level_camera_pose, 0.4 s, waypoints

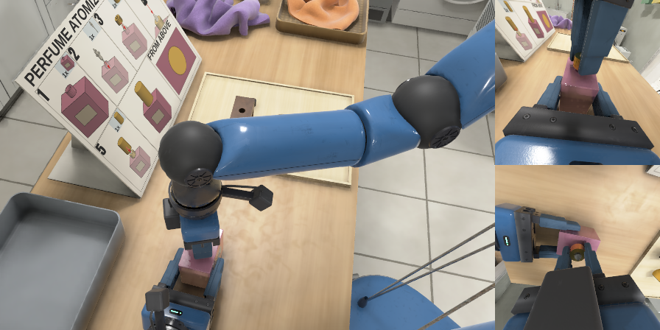R -43 611 303, 1 100 0, -18 0 98, 28. L -47 659 286, 24 24 94, 97 0 -24, 56. Base. Camera 703, 4 80 60, 100 -5 0
R489653326501600500482500598028 L488665322524524594597500476056 B500500500

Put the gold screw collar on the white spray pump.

R489653326501600500544500590023 L488665322523525594597500477050
